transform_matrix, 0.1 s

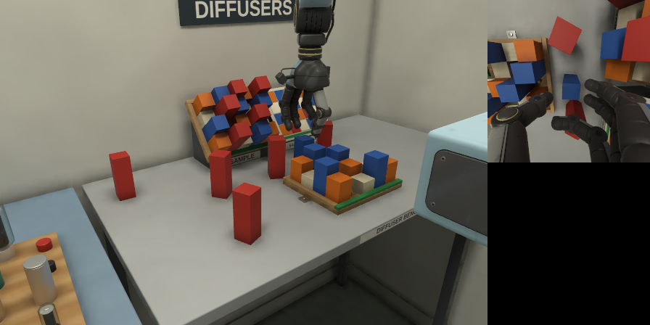R 715 -148 985, 1 -1 -100, 100 -9 1, 56, tips 0 -41 176, 30 37 178, 0 39 178, -30 -17 149. Base. Camera 22 512 1286, 77 -50 -40, -55 -83 -2
matrix: 0.088 0.996 0.010 0.715 0.996 -0.088 -0.007 -0.148 -0.006 0.010 -1.000 0.985; gripper: 0.056; thumb: 0.000 -0.041 0.176; index: 0.030 0.037 0.178; middle: 0.000 0.039 0.178; ring: -0.030 -0.017 0.149
base: 0.000 0.000 0.000

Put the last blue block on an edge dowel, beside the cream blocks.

matrix: 0.091 0.996 0.014 0.720 0.996 -0.091 -0.005 -0.151 -0.004 0.015 -1.000 0.966; gripper: 0.057; index: 0.030 0.036 0.178; ring: -0.030 -0.018 0.149
